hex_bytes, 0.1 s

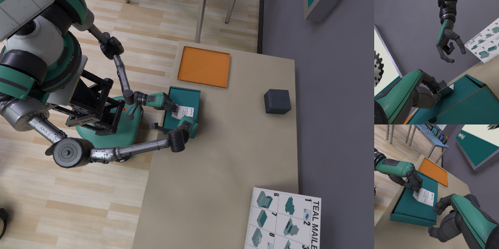R 27 814 257, 0 100 0, 43 0 90, 36, tips 15 21 125, 24 73 125, 6 73 125, -10 40 66, -21 39 60. L -26 876 380, 78 62 -12, -61 79 8, 0, tips 15 -44 123, 23 -55 124, 6 -55 124, -10 -43 56, -22 -42 51. Base. Camera 1756, 5 94 33, 100 -5 0

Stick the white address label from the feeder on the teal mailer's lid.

82F9248658008008009EB8008008008008008008008008008008008008008008007FA8067F5800800800FFF800800800800800800800800800800800800800800800800800800
